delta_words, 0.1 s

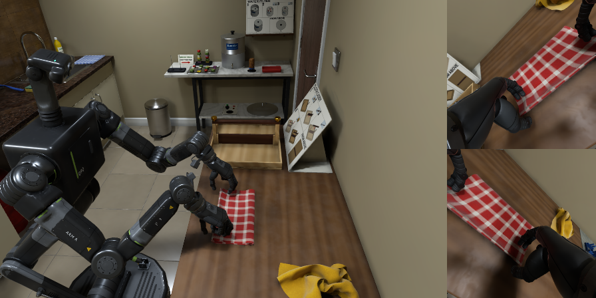R -63 798 732, -8 100 0, 100 8 0, 48, tips 15 15 124, 24 78 125, 7 78 125, -10 40 66, -21 39 59. L -41 799 958, -8 100 2, -98 -8 21, 48, tips 14 -15 124, 24 -78 125, 6 -78 125, -10 -40 66, -21 -39 59. Base. Camera 833, -2 54 84, 100 4 0

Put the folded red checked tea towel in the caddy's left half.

R down 8 tipleft 2 open 1t500500500i500500500m500500500r500500500l500500500 L down 9 away 1 tipaway 1 tipleft 2 open 1t500499500i500500500m500500500r501500500l501500500
